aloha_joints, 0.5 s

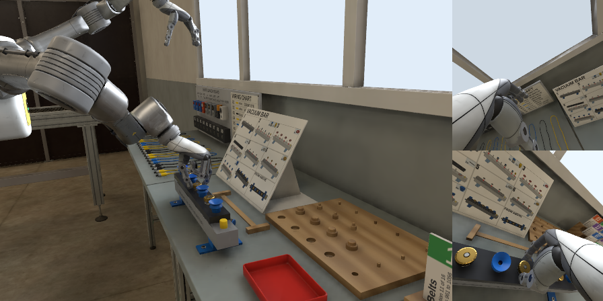R joints 32 87 -66 135 24 -74 109, 497 -421 93, 0 0 -100, 83 -55 0, 10, tips 15 31 134, 24 67 135, 7 49 68, -12 46 60. L joints 111 37 -67 69 -102 90 -124, 674 -30 506, 0 0 -100, -100 0 0, 104, tips 9 10 133, 25 -112 135, 6 -113 135, -11 -113 131. Torso joints 757. Camera 85 -1242 415, 51 82 -24, 84 -54 -5
[1.942, 0.638, -1.176, 1.209, -1.774, 1.563, -2.160, 1.00, 0.009, 0.010, 0.133, 0.025, -0.112, 0.135, 0.006, -0.113, 0.135, -0.011, -0.113, 0.131, 0.556, 1.513, -1.155, 2.357, 0.419, -1.295, 1.899, 0.10, 0.015, 0.031, 0.134, 0.024, 0.067, 0.135, 0.007, 0.049, 0.068, -0.012, 0.046, 0.060, 0.757]

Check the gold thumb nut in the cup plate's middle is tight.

[1.942, 0.638, -1.176, 1.210, -1.774, 1.564, -2.159, 1.00, 0.009, 0.010, 0.133, 0.025, -0.112, 0.135, 0.006, -0.113, 0.135, -0.011, -0.113, 0.131, 0.563, 1.499, -1.150, 2.359, 0.433, -1.332, 1.925, 0.00, 0.029, 0.060, 0.123, 0.020, 0.044, 0.126, 0.007, 0.049, 0.068, -0.012, 0.046, 0.060, 0.757]
